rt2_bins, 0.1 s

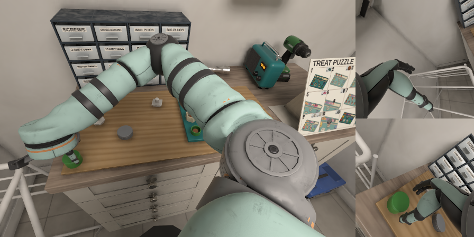R 480 -104 54, 0 0 -100, 90 -44 0, 66, tips 13 0 104, 20 78 105, 5 78 105. L 481 203 369, 0 0 -100, -100 0 0, 81, tips 13 10 103, 18 -89 104, 3 -90 105. Base. Head -52 42. Camera 96 -64 490, 39 -58 -71, -78 -62 8

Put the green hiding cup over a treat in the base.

0 128 133 128 128 129 120 46 128 128 128 128 128 128 128 128 128 128 128 128 128 128 128 0 128 128 128 128 128 128 128 128 128 128 128 128 128 128
